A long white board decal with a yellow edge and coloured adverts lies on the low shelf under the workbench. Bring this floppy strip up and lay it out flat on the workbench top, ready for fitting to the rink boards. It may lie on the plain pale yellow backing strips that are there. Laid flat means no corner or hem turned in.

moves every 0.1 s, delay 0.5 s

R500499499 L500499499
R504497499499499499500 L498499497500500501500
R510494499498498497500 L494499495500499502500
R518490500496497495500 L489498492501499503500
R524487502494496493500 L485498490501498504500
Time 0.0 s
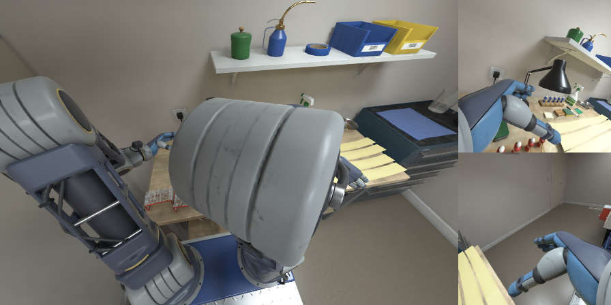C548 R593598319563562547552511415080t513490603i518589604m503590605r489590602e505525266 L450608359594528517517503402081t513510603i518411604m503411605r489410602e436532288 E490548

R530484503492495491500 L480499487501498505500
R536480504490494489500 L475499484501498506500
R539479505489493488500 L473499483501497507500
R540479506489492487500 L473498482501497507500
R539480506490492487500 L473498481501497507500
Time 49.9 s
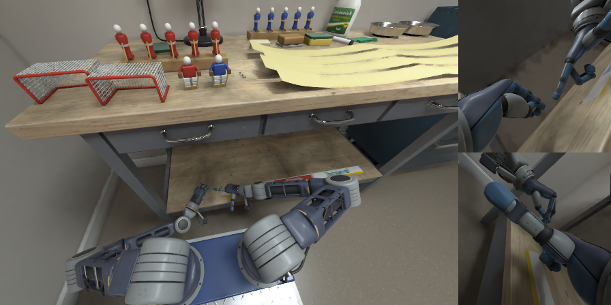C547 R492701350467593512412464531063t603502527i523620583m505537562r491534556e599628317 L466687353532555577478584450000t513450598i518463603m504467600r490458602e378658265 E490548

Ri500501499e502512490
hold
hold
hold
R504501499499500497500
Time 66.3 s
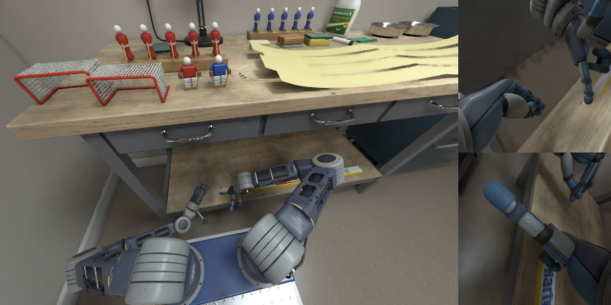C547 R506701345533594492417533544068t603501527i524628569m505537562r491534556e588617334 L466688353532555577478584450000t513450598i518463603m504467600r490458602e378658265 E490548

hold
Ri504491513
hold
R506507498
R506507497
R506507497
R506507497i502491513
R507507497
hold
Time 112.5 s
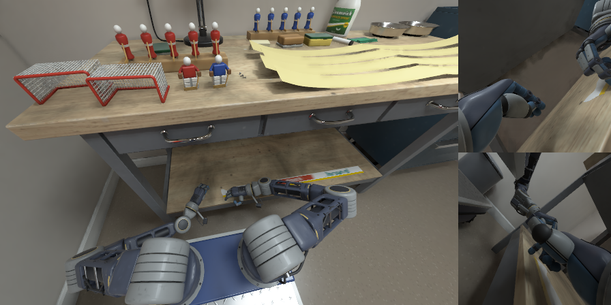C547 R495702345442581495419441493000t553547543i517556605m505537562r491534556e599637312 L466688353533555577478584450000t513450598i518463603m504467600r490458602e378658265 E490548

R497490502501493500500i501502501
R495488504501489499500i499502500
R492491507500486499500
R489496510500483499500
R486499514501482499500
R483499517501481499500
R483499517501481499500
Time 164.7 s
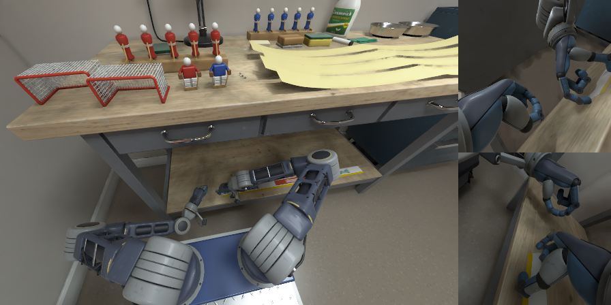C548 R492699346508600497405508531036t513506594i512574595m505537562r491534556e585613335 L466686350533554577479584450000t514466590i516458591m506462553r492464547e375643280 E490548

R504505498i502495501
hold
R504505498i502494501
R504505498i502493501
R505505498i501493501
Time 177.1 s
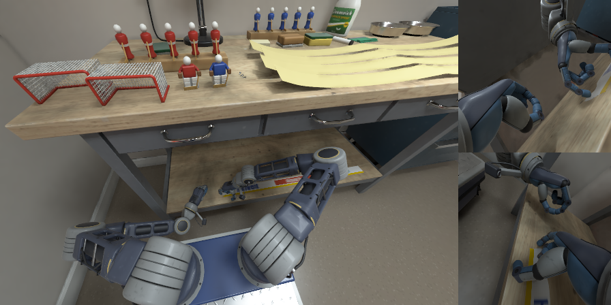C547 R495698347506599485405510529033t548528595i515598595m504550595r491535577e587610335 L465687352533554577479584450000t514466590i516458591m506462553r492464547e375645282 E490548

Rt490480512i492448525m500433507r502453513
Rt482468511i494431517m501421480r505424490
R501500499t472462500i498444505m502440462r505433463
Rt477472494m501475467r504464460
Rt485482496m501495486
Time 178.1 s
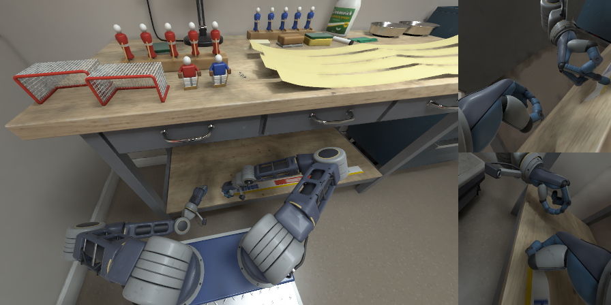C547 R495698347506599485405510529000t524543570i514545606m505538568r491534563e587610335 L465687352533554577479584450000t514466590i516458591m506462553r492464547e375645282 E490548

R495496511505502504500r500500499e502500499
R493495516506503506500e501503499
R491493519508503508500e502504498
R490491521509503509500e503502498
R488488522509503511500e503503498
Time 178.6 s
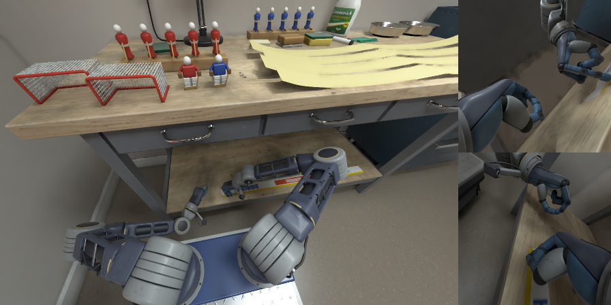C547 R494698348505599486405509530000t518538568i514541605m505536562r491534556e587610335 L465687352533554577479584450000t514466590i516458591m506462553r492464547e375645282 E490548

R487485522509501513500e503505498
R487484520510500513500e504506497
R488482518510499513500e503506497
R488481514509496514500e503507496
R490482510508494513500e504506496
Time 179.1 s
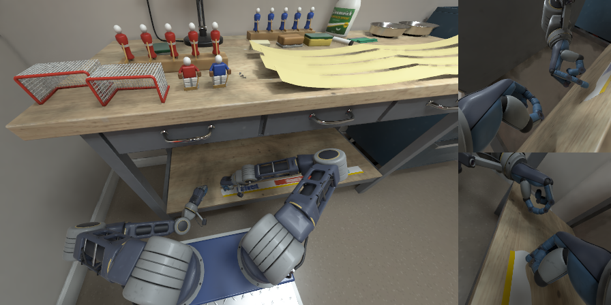C548 R490692356491600500407492535000t517537567i514540605m505536562r491534555e588609332 L466685350533554577479584450000t514466590i516458591m506462553r492464547e375643280 E490548

R492484506506492512500e503507497
R494487501505491510500
R497491498505489507500e503507496 Le500500500
R500494495504488504500e503505496
R504499492502488501500e503506496
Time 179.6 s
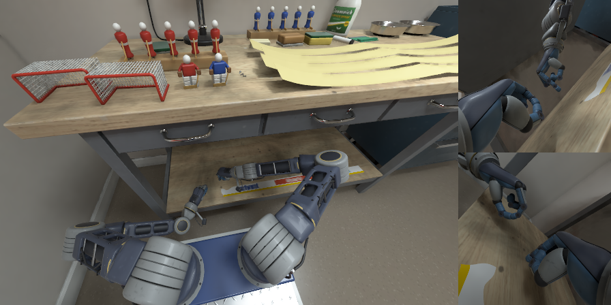C547 R482685369467593515411464528000t517537567i514540605m505536562r491534555e589613332 L465687352533554577479584450000t514466590i516458591m506462553r492464547e375644282 E490548

R507504491501488499500e502506497
R509508492501489497500e502507497
R512509493500490494500e502505497
R513512493500491493500e501505498
R514512495500492492500e501501499
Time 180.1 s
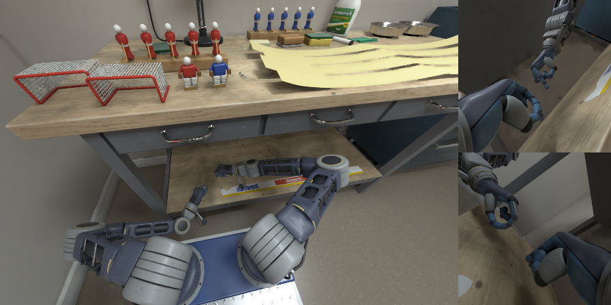C547 R480680368452586514414450508000t517537567i514540605m505536562r491534555e591617330 L465687352533554577479584450000t514466590i516458591m506462553r492464547e375645282 E490548

R514512497500494492500e501501499
R514511498500496492500e501503498
R512509498500497493500e501503498
R510507499500497494500e500503499
R506505500499498496500
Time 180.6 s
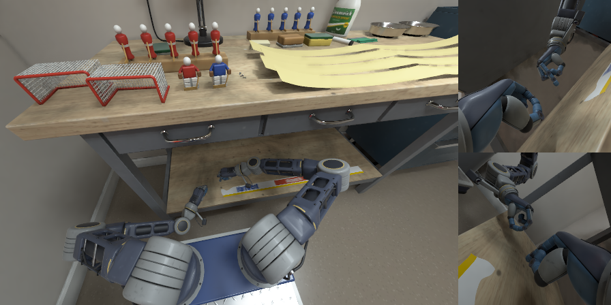C548 R486684361458590506410458491000t517537567i514540605m505536562r491534555e592617326 L466685350533554577479584450000t514466590i516458591m506462553r492464547e375643280 E490548

R503502500
R501500499500500499500
hold
hold
R500504500
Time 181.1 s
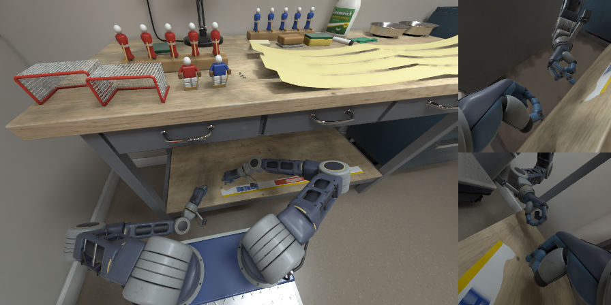C548 R493689361469595503406470485000t517537567i514540605m505536562r491534555e593619326 L466685350533554577479584450000t514466590i516458591m506462553r492464547e375643280 E490548

R501509500
R501512500
R501512501
R501510501
R501507500
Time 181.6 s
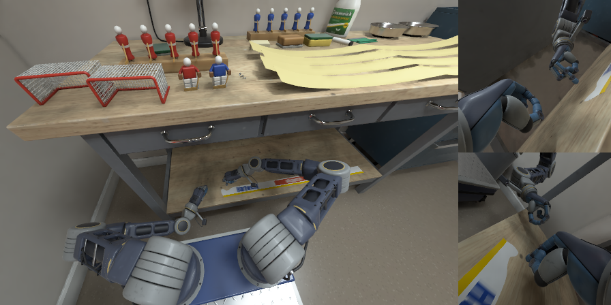C548 R494690361470595502405471485000t517537567i514540605m505536562r491534555e593619326 L466686350533554577479584450000t514466590i516458591m506462553r492464547e375643280 E490548

R501504500
hold
hold
hold
R500500500
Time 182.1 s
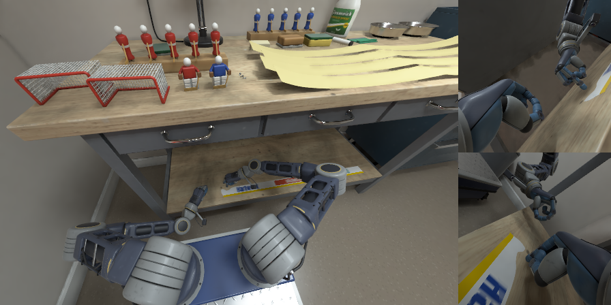C548 R494696361470595502406471485000t517537567i514540605m505536562r491534555e592623326 L466686350533554577479584450000t514466590i516458591m506462553r492464547e375643280 E490548

R500503499
R500506499
R500507499
R500509498i500501500
R501512498
R501513497i500502501
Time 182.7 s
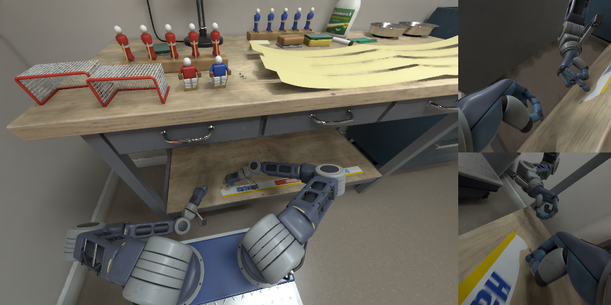C548 R494698361470595502406471485000t517537567i514540605m505536562r491534555e592624326 L466686350533554577479584450000t514466590i516458591m506462553r492464547e375643280 E490548

R501513497i500501500
R500514496
Ri500501500
Ri500501500
R501514495
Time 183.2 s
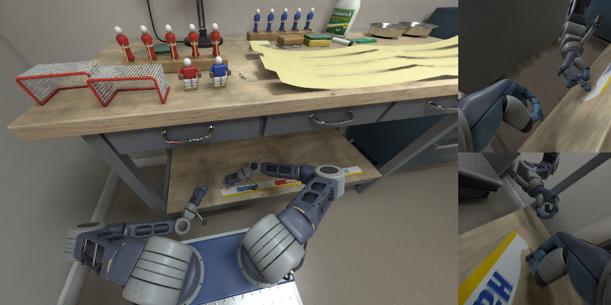C548 R494698361469595503406470485000t517537567i515540604m505536562r491534555e592625325 L466686350533554577479584450000t514466590i516458591m506462553r492464547e375643280 E490548

R501515495500499499500
hold
R500514494i500501500
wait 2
R500515494
Ri500502500
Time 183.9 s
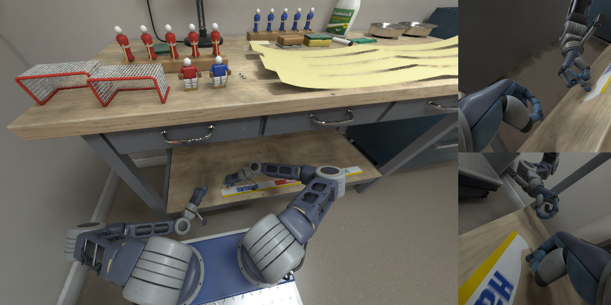C548 R494698361469595503406469485000t517537567i514540604m505536562r491534555e592626325 L466686350533554577479584450000t514466590i516458591m506462553r492464547e375643280 E490548

R500515493
hold
R500515492
R500516491i500502500
hold
R500515491i500502500
R500515491
R500516491
Ri500501500
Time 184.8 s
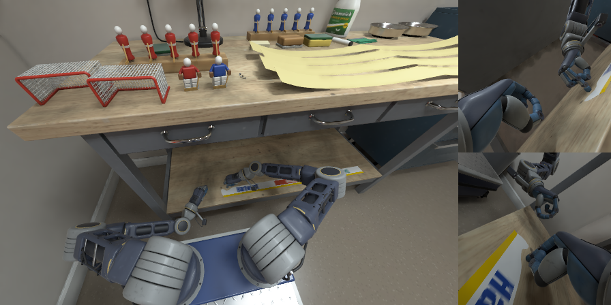C548 R495698361469595504406469485000t517537567i514541605m505536562r491534555e593626324 L466686350533554577479584450000t514466590i516458591m506462553r492464547e375643280 E490548

R500516491
hold
R499515491
R499515491i500501500
R500516491i500501500
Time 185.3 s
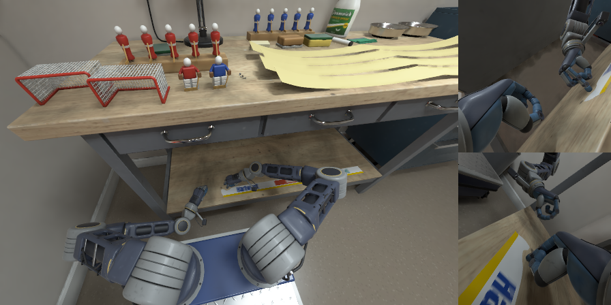C548 R495698360468595504406469485000t517537567i514542605m505536562r491534555e593626324 L466686350533554577479584450000t514466590i516458591m506462553r492464547e375643280 E490548

R500516491
R500516490i500501500
hold
R500516491
R500516491
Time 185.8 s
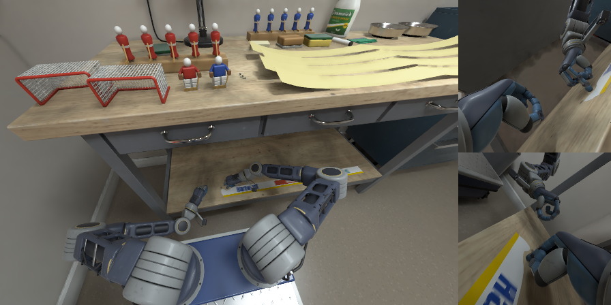C548 R495698360468595504406469485000t517537567i514542605m505536562r491534555e593626324 L466686350533554577479584450000t514466590i516458591m506462553r492464547e375643280 E490548

hold
hold
R499516492
hold
Ri500500499e497510501
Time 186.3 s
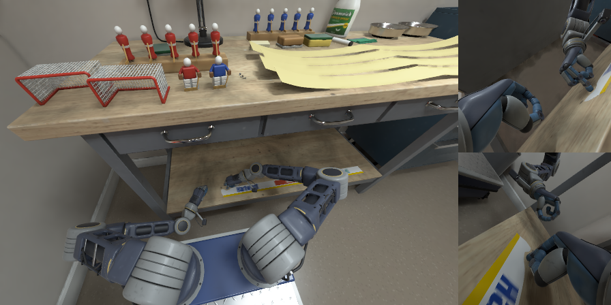C548 R495698359468595504406469485000t517537567i514543605m505536562r491534555e594625323 L466686350533554577479584450000t514466590i516458591m506462553r492464547e375643280 E490548

Re500518495
Re500526491
Re499530489
Re498526491
hold
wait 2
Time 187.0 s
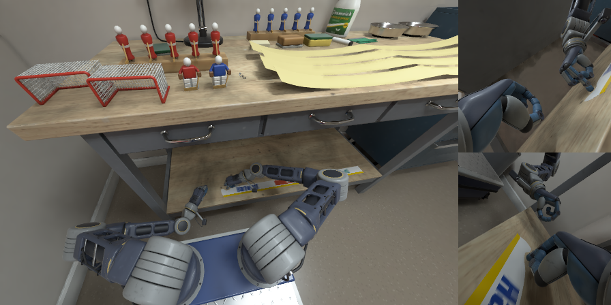C548 R495698359468595504406469485000t517537567i514543605m505536562r491534555e595630320 L466686350533554577479584450000t514466590i516458591m506462553r492464547e375643280 E490548

R499516492499499497500
R499515492500499495500i501500499
R499515492500499494500i501500499
R499516492501499494500i501500499
R499516492501498495500i501500499
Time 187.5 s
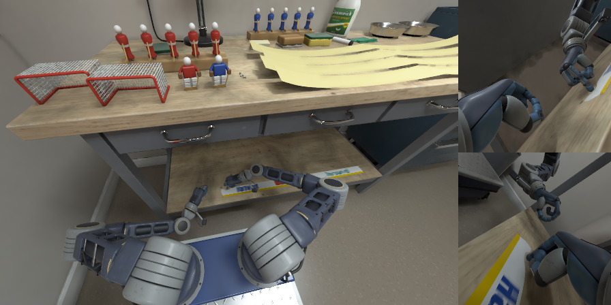C548 R495698359468595504406469485000t517537567i514543605m505536562r491534555e595635318 L466685350533554577479584450000t514466590i516458591m506462553r492464547e375643280 E490548

R499516492501498495500i500500499
R499516492500499494500
R500516492500499494500
Ri500502500
R501516493499499497500i500502500
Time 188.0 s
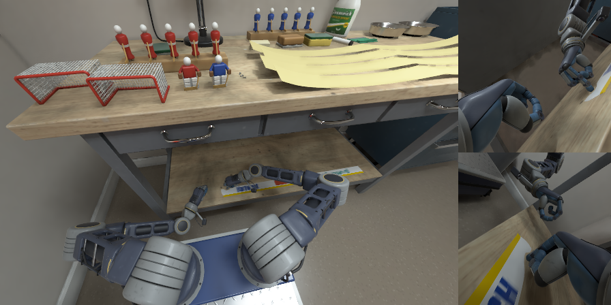C548 R495698358473596507404475485000t517537567i514542605m505536562r491534555e595630321 L466685350533554577479584450000t514466590i516458591m506462553r492464547e375643280 E490548

hold
Ri500503500
Ri500503500
R501516493499499497500i500503500
R501516492500499495500i500504500
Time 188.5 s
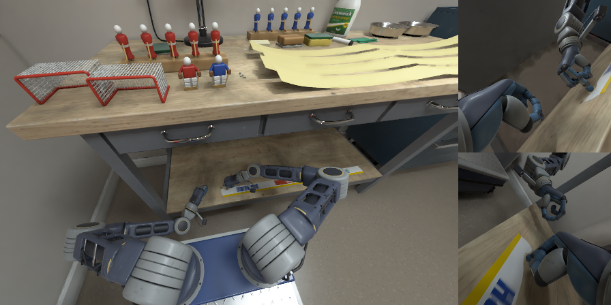C548 R494698358478597510403479485000t517537567i514541605m505536562r491534555e594625324 L466685350533554577479584450000t514466590i516458591m506462553r492464547e375643280 E490548

R501515492500499494500
R501516492500499494500
R501516493500499495500i500504501
R501515493501499495500i500505501
R501515493501499494500i500506501
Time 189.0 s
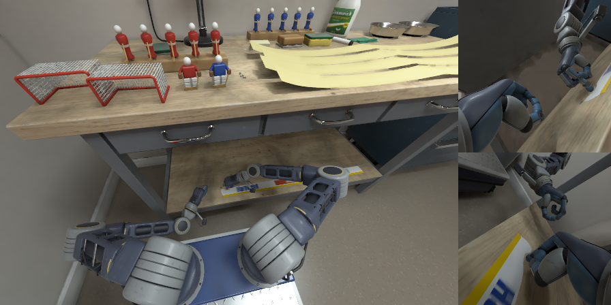C548 R494697358479597511403481485000t517537567i514541605m505536562r491534555e593622325 L466685350533554577479584450000t514466590i516458591m506462553r492464547e375643280 E490548

R501515493500500494500i500506501
Ri500507501
hold
Ri499508501
Ri499509502
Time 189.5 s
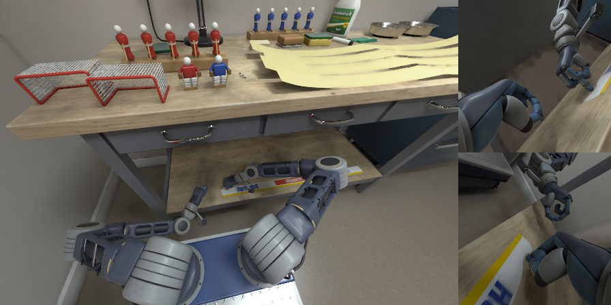C548 R494697358486598515402488484000t517537567i514540605m505536562r491534555e590613330 L466685350533554577479584450000t514466590i516458591m506462553r492464547e375643280 E490548

hold
Ri499510502
Ri499510502
R503515493i499511502
R503515492i499511502
Ri499511502
R502516492i499511502
Ri499511502
R502515493i499511502
R502515493499499498500
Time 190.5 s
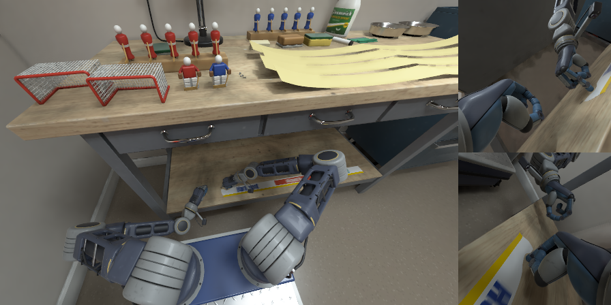C548 R494697358488598515402490485000t517537567i514541605m505536562r491534555e588610332 L466685350533554577479584450000t514466590i516458591m506462553r492464547e375643280 E490548

Ri499512502
Ri499512502
R502515492i499512502
Ri499512502
R502514492i499512502
